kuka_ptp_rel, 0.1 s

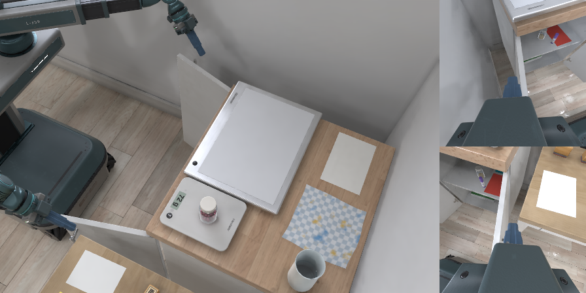R joints 22 26 12 26 -60 -44, 600 -295 759, 60 16 -78, 26 -97 0, 0. L joints 40 63 94 36 -68 -62, 628 487 765, 64 -17 -75, -26 -97 0, 0. Torso joints 455. Camera 1172 -545 1997, -21 48 -85, 90 44 3

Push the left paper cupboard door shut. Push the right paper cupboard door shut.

R: PTP_REL {A1 0.10, A2 -0.1, A3 -0.1, A4 0.01, A5 -0.07, A6 -0.09}
L: PTP_REL {A1 0.32, A2 0.6, A3 0.6, A4 0.04, A5 -0.22, A6 -0.25}
